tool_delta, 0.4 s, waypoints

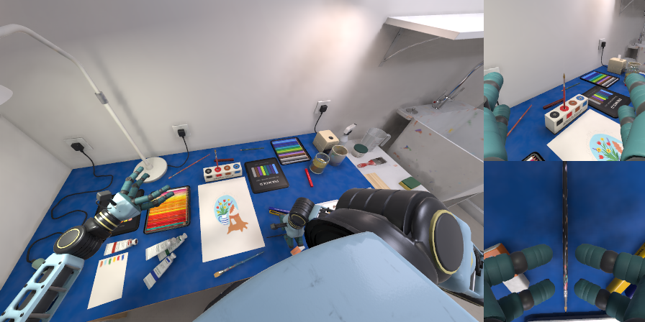R 196 720 221, 0 100 0, -16 0 99, 17, tips 19 -17 109, 19 16 109, -19 16 109, -19 -16 109. L -285 445 296, 55 0 83, 83 0 -55, 112, tips 19 66 131, 19 -66 131, -19 -66 131, -19 66 131. Base. Head -34 49. Camera 740, 0 75 66, 100 0 0

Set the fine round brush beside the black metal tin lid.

R500501516500500500499t500500500i500500500m500500500r500500500 L500500500 B500500500
